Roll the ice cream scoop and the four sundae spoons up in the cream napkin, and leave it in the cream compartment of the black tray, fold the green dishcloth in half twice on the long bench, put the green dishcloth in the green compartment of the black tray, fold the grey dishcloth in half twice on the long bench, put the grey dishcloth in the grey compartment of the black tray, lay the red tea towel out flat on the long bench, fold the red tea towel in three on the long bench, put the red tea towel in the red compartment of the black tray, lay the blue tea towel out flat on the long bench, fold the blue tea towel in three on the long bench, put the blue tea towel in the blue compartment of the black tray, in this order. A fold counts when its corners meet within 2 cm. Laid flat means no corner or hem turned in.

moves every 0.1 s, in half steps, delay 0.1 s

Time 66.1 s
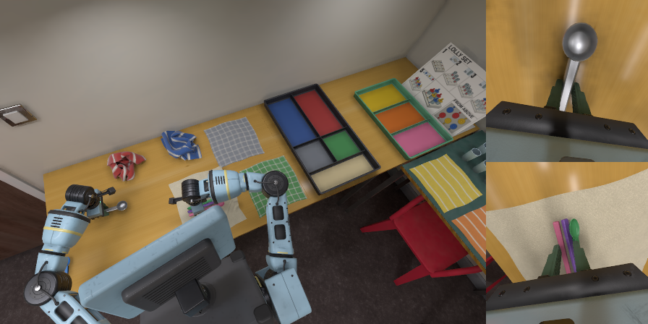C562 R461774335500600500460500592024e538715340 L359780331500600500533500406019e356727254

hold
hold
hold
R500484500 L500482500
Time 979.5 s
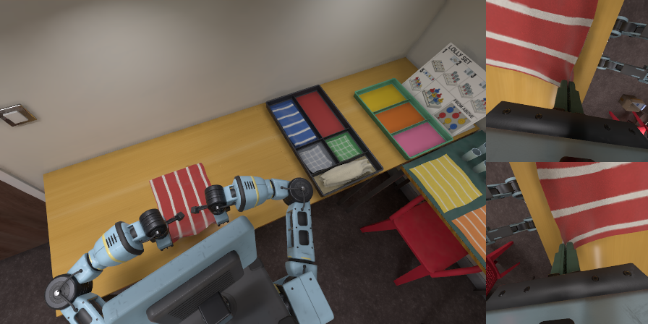C562 R487764319505599490459511591002e560721335 L437764296504599490541489409002e376721253

R504510491 L504512489
R501504496 L500504496498500499500
hold
hold
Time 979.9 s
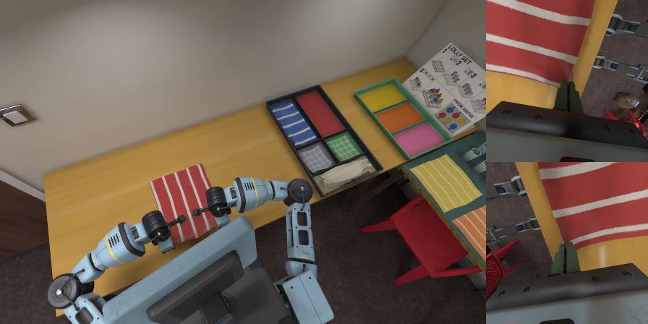C562 R488767317506599486460515590002e561724335 L438767294506599486540485410002e376723253

hold
R503504499 L500504500
R503508499 L500512500502500501500
R501514496502500501500 L501518498
R501520496504500501500 L501522498503500499500
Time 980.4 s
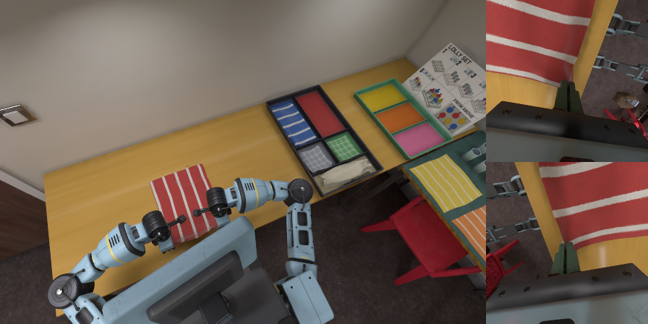C562 R489768317506599486460515590002e561724335 L438768294506599486540485410002e376724253

R501522496 L501524498504500500500
R501520496502500501500 L503524499504500501500e497504497
R503520497506500502500 L503524499506500502500
R505522498509500504500 L502522501509500504500
